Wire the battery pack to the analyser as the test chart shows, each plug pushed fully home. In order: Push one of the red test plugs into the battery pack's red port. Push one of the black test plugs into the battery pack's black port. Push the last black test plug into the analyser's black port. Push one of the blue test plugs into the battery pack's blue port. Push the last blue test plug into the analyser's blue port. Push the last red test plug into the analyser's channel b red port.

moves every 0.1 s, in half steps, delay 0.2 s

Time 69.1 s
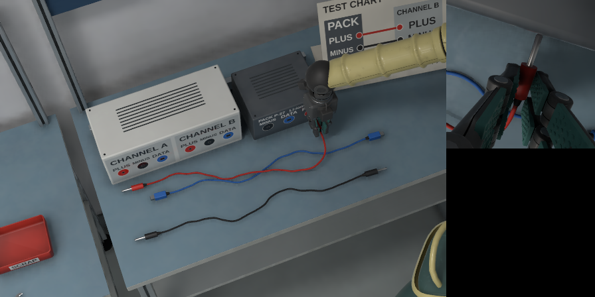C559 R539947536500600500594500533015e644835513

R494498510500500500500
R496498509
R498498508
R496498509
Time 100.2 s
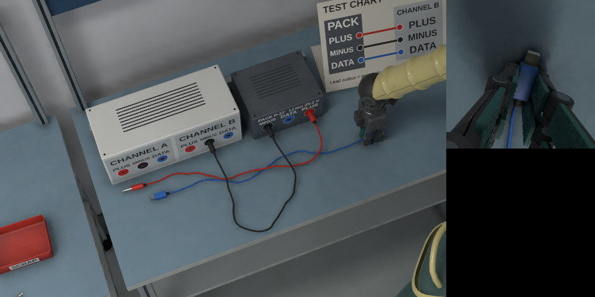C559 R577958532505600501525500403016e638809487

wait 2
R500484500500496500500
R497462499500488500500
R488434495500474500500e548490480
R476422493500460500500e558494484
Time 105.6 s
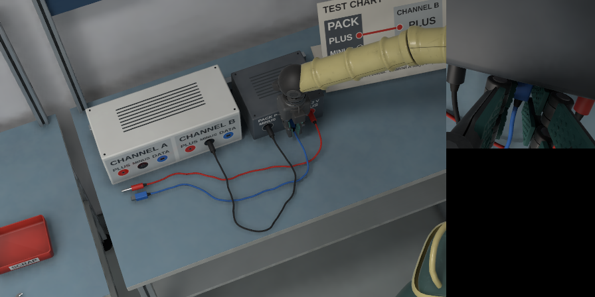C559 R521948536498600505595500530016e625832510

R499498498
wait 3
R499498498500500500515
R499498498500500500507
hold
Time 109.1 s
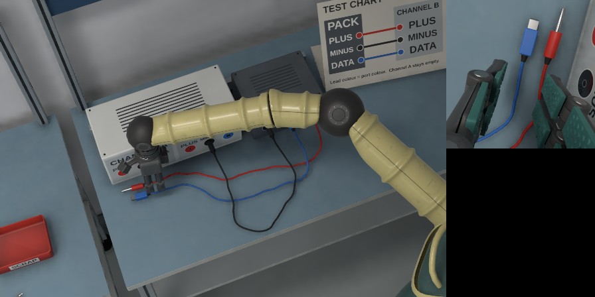C559 R424943495495600499478500598040e545866492

R488506495501498497484
R474516489500496496500
R461536483502494495500
R462550485503494494500
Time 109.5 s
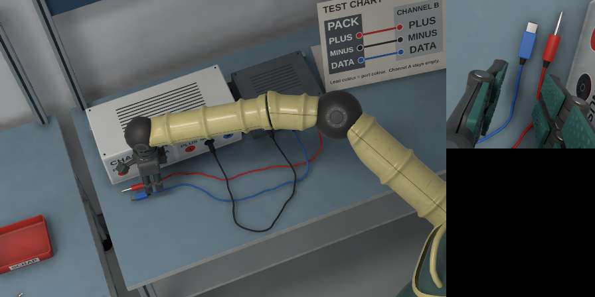C559 R421944494497600499477500597024e542869489

R476548490
R492538498e486528499
R501526502500500500500
R502520499
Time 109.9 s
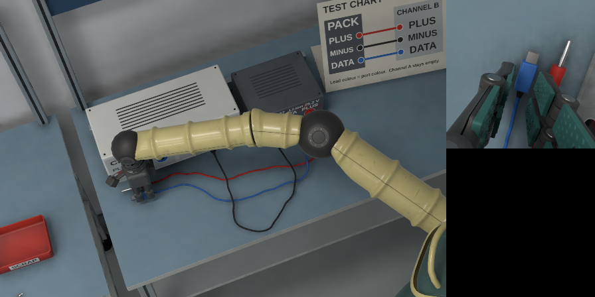C559 R415954492500600500474500597024e534878484

R501512497
R501504497500500500476
hold
hold
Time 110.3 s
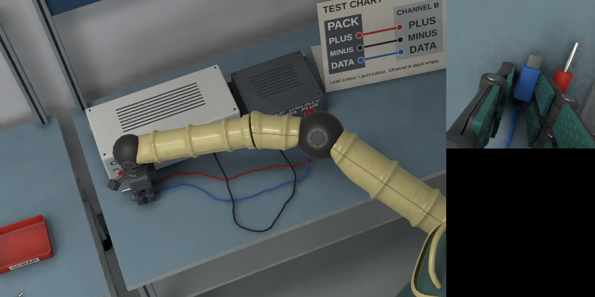C559 R416957492500600500474500597021e534879485

hold
hold
hold
R500484500500504500500
R501464502500510500500
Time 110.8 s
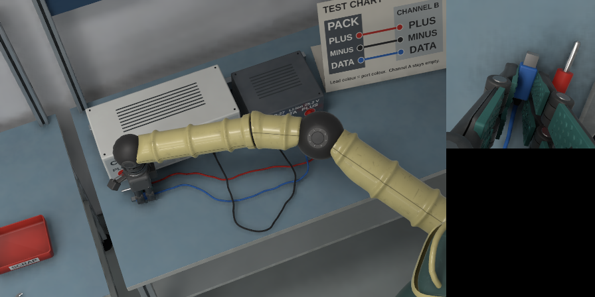C559 R416957492500600500474500597016e534879485

R511436503500520500500
R524420507500534500500e529446507
R552434515500544500500e551436526
R573462521500550500500e568432540
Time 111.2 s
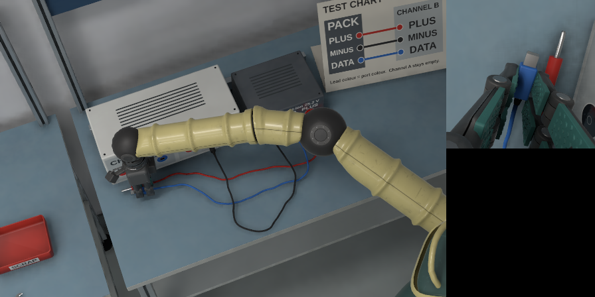C559 R418945492500600500490500600016e537871485

R587484525499554498500e577436544
R591494525499554498500e578440541
R591498525497554499500e577444535
R592498527497554499500e576446529
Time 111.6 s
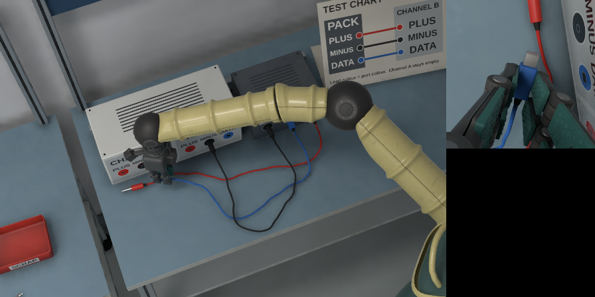C559 R436940498499600501530499595016e554856494

R592498527499554498500e574450523
R592500527499554498500e574452518
R595500527499554498500e574452514
R593498528499552498500e571452509
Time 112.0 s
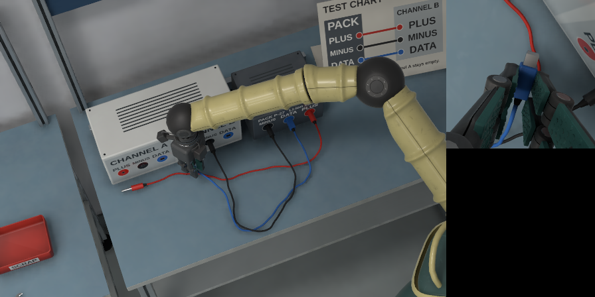C559 R456940503499600500566500575016e571844499

R593498528499554498500e571454504
R587502529499550498500e564462504
R557524541499536498500e536490512
R526542552499520498500e508516518
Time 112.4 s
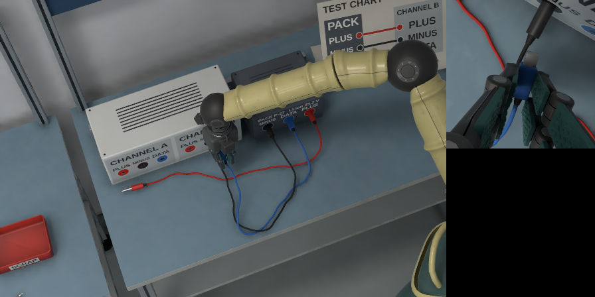C559 R477940510499600500590501543016e587834501

R505538545e495524516
R497518531502502499500e494516510
R497502515
hold
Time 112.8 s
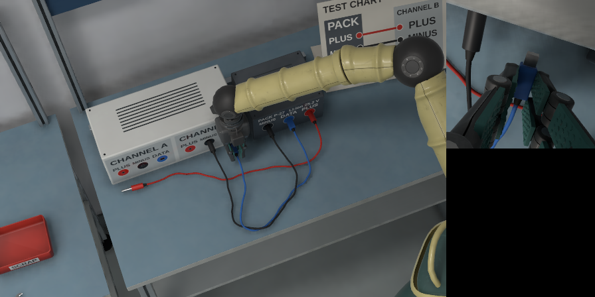C559 R480947519500600499594500534016e588838504

hold
hold
hold
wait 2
R499498498
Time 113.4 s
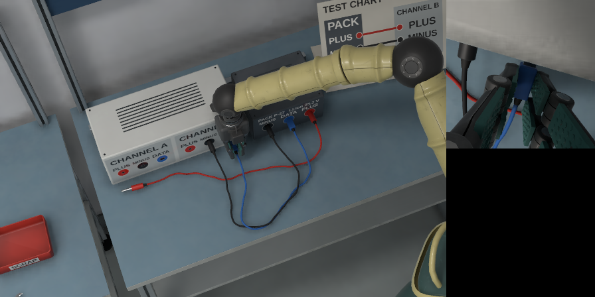C559 R480947520500600500594500534016e587838504

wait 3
R499500503
R498500505
R498500508
R498500508
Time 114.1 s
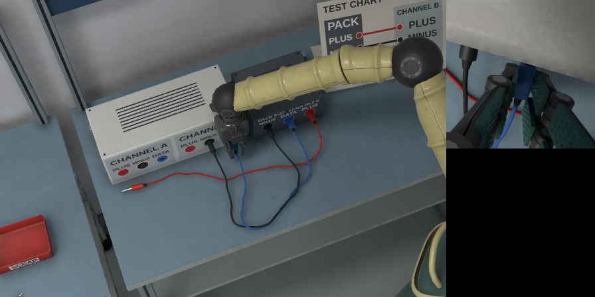C559 R479947520500600500594500534016e587838505

R496500509
R496498509
R496500509
R496500509
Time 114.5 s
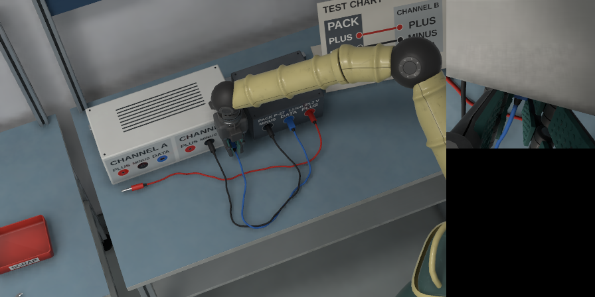C559 R478947523500600500594500534016e587839505

R495500512
R495500512
R495500512
R494500515
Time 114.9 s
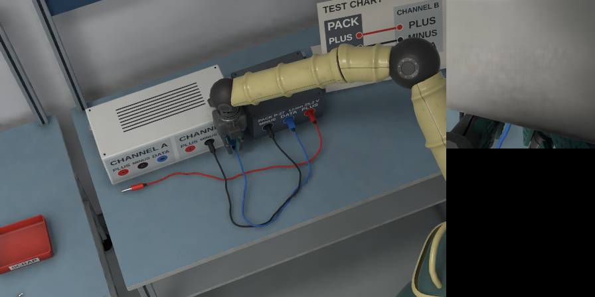C559 R478947524500600500594500534016e586840505

R493500516
R494500517
R492500518
R491500521
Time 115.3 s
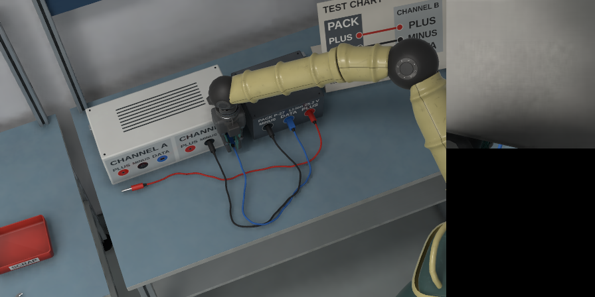C559 R477947526501600499594500534016e585841506

R498502501501500502500
hold
hold
hold
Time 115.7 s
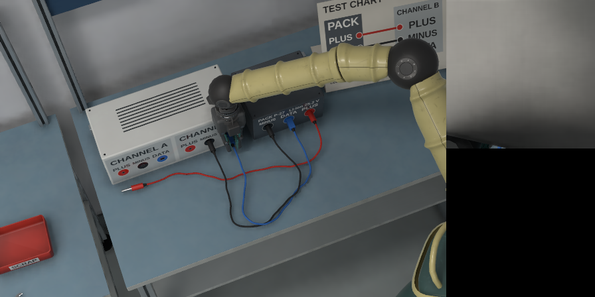C559 R477947526500600499594500534016e585841506

hold
hold
R499500498503500501500
R500500496
hold
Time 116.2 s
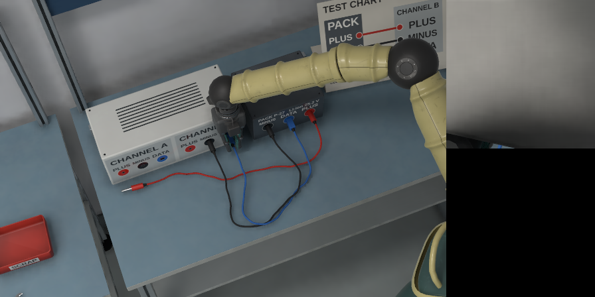C559 R477947526500600500594500534016e585840505

hold
R500500500
hold
hold
hold
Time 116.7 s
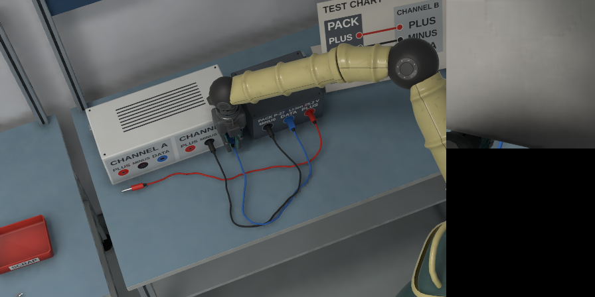C559 R477947526500600500594500534016e585840505

R499500498500500500514
R499500498500500500506
hold
hold
R501494497
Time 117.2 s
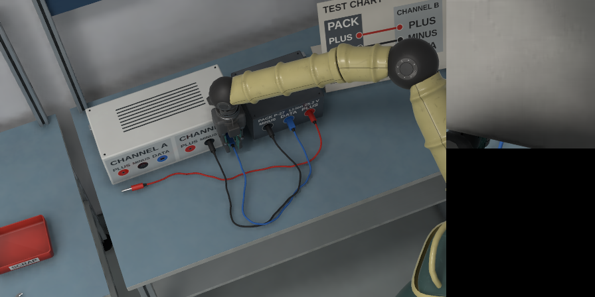C559 R477947526500600500594500534022e585840505

R501482490
R503464476500498500517
R507442455500494500500
R503434439500486500525e520462478
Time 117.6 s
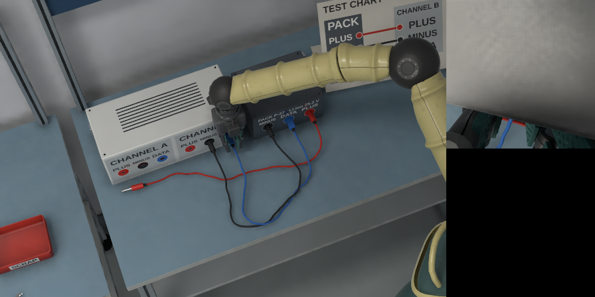C559 R478943523500600500594500534024e586838504

R484448434502470499500e499480482
R461470442503456498500e475498484
R442492457504450495500e453518489
R432502469503450496500
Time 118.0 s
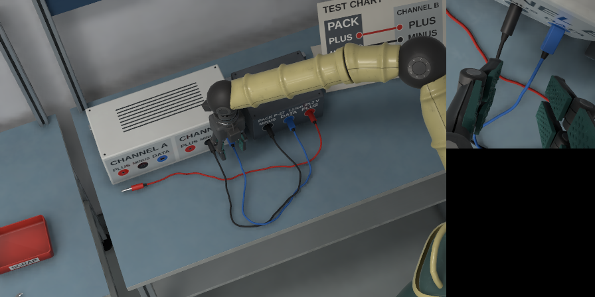C559 R474932510500600502584499554048e586832499

R430504473503448498500
R432506472504448500500
R433504471504448500500e445534492
R432504472503448498500e446536489
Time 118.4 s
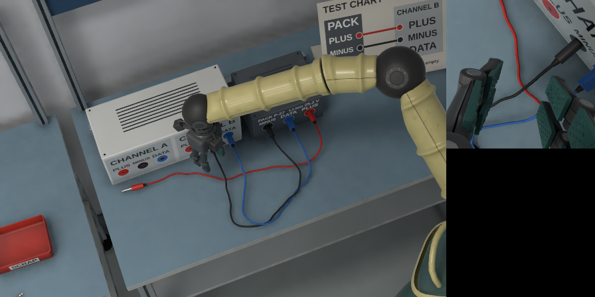C559 R459932503501600505557495582048e573839497

R431506474503448498500e444536485
R433504473506448499500e447534483
R433504473506448499500
R429508475504450500500
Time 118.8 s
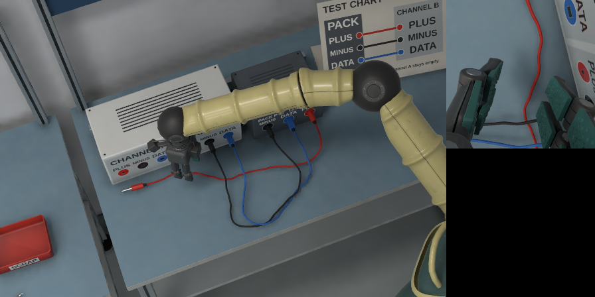C559 R444933497500600509519492598048e561847493

R418514479504450500500
R411520488504456500500
R409530505503470501500e424576466
R422534516503484501500e433578471
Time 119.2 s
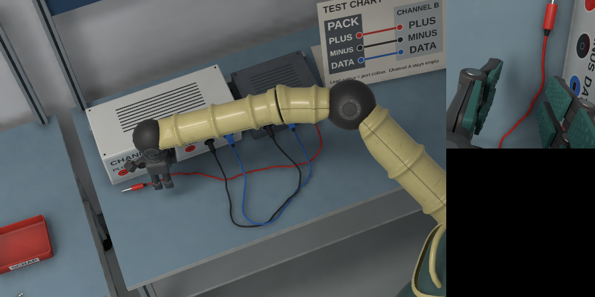C559 R426936493498599511482489598048e546858486

R445528517e451558474
R470514512e474530482
R490504506501500502500
hold
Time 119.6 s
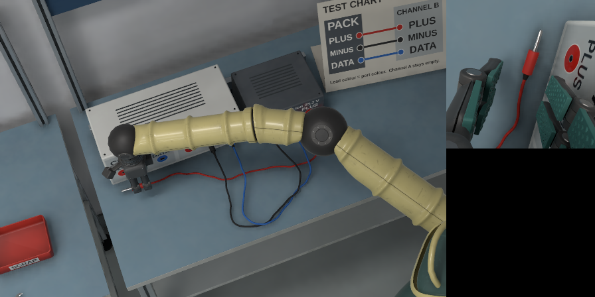C559 R413942496498599511474488596048e534871481

hold
hold
R499514498
R500532500
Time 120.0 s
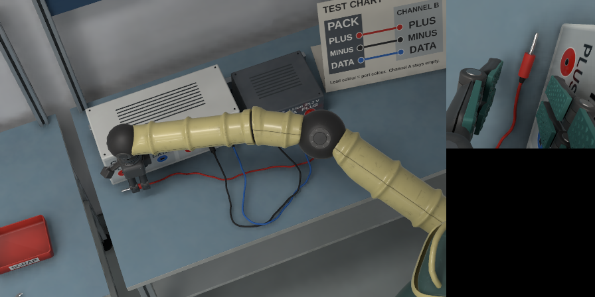C559 R413942496497599511474488596048e534872481

R500556500
R500566500
R502554499
R502532499501500502460
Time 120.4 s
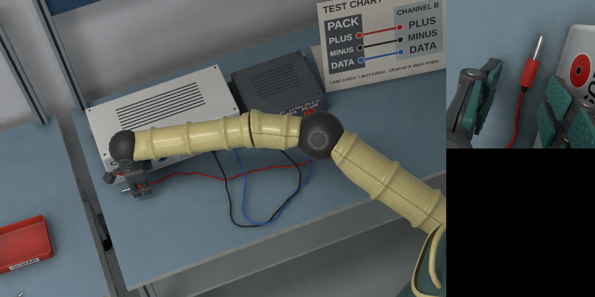C559 R413953496497599511474488596048e533876482

R502514499501500502460
R500504500500500500460
R500500500500500500475
R499500498
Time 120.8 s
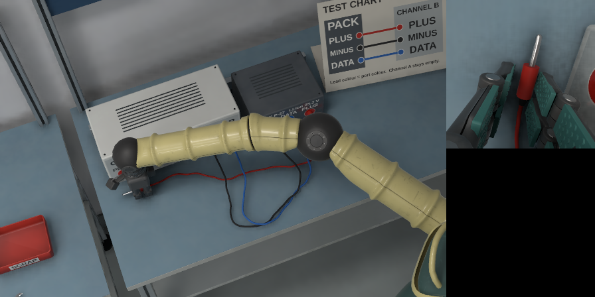C559 R413957496497599512474488596015e533877482

hold
hold
hold
R500484500500502500500
R502466499498508501500e503488501
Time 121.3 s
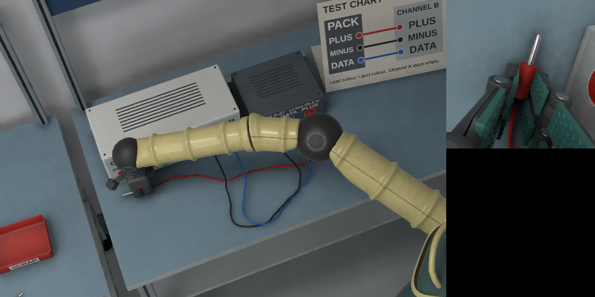C559 R413957496496599512474488596015e533877482

R509438500498522501500e510474501
R520424503497534502500
R533434502496544500500
R548458501496550500500
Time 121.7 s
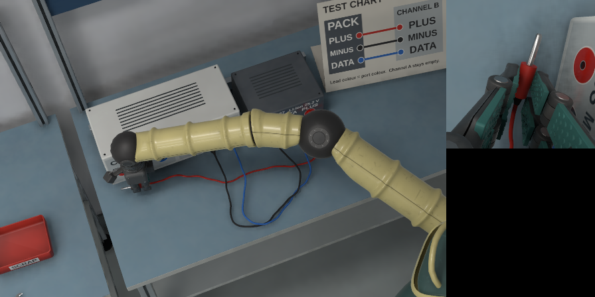C559 R415945496497599511490489599015e536870482

R556478501496554500500
R560490501494554501500e547456527
R560496501494552501500e550462527
R560498501495552503500e549458523
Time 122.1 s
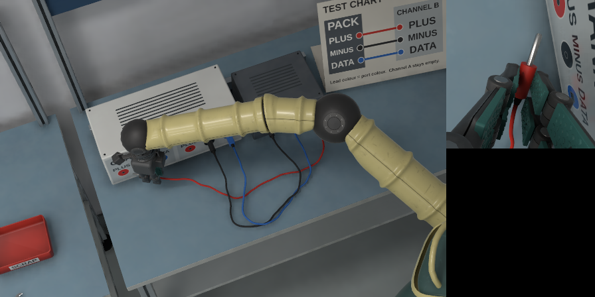C559 R427939497500600508530492595015e545859486

R560500501496552500500e546460518
R560500501496554500500e545462516
R560500501494554501500
R561498503494552501500
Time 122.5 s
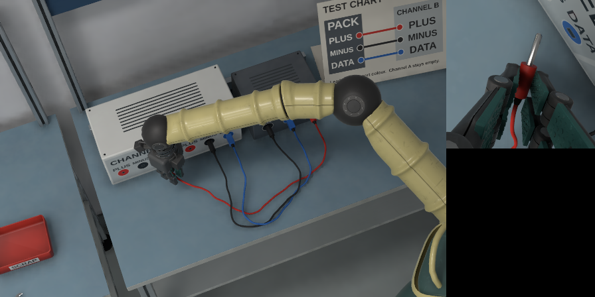C559 R440939497501600505565496576015e556850491

R561498503495552503500
R556504506497550502500
R535524522496538500500e521496513
R512542539497522499500e501524522
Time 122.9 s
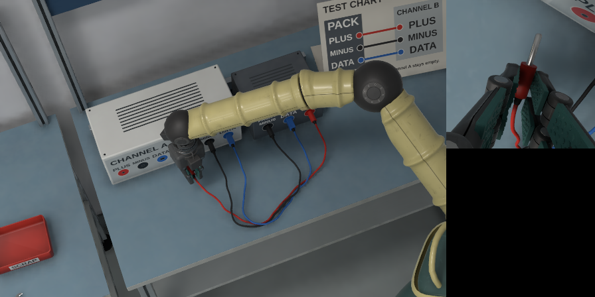C559 R453940498499600502590500544015e566840492

R495538541499510498500
R490516531
R493502513
R499500503
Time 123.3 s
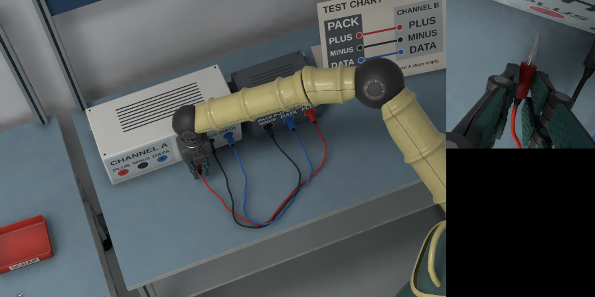C559 R454947506500600500594500534015e565845496

hold
hold
R500498500
R499498503
R498500505
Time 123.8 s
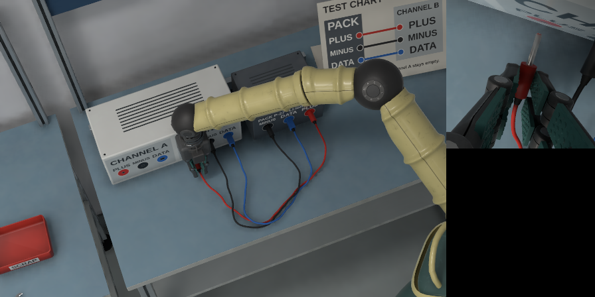C559 R454947506500600500594500534015e565845496

R498500508
R498500508
R498500508
R498500508
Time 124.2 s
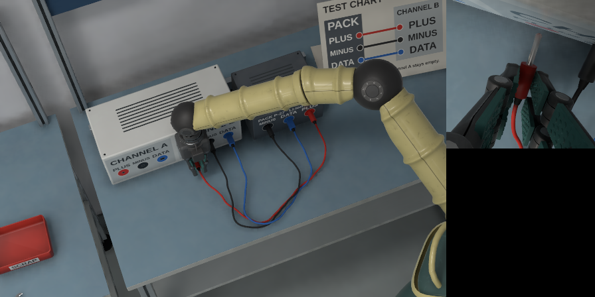C559 R453947508500600500594500534015e565846496

R496500509
R496500509
R496500509
R496500509
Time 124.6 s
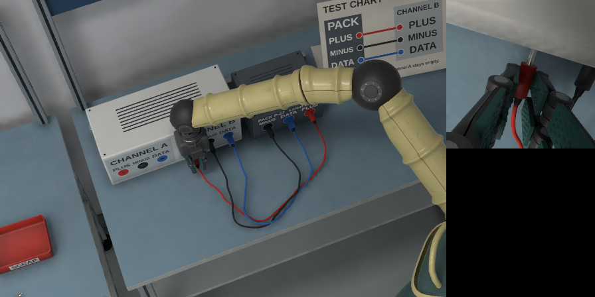C559 R453947510500600500594500534015e564847496

R496500509
R496500509
R497500511
R495500512
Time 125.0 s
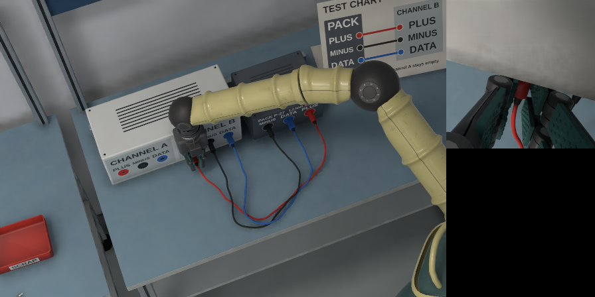C559 R452947512500600500594500534015e564848497

R495500512
R495500512
R494500515
R494500517
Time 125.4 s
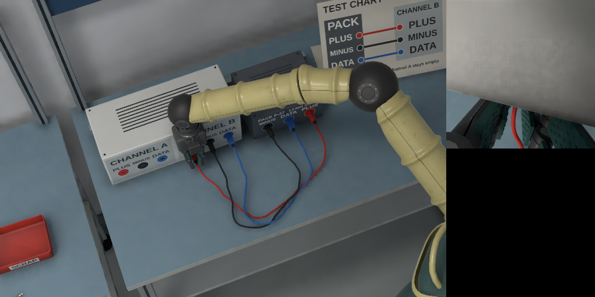C559 R451947513501600500594500534015e563849497

R494500517
R494500517e501512511
R494500517e501512511
R495500519e500506504
